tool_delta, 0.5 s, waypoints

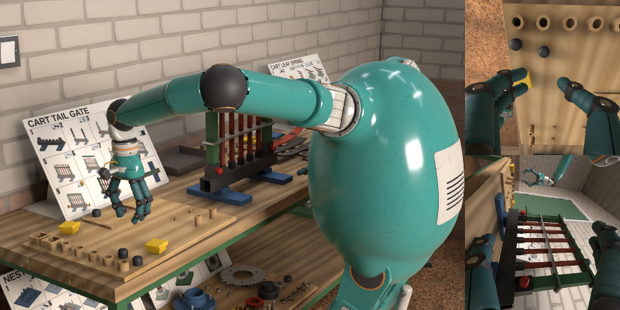R 232 561 1999, -75 -21 -62, 28 -96 -2, 126, tips 0 -75 146, 12 74 147, -12 74 147. L -243 561 1463, 1 100 0, -81 1 58, 40, tips 0 29 145, 12 -28 146, -12 -28 146. Base. Camera 1523, 0 28 96, 100 1 0

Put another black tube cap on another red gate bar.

R500500500t500500500i500500500m500500500 L520496547500500500501t500500500i500500500m500500500
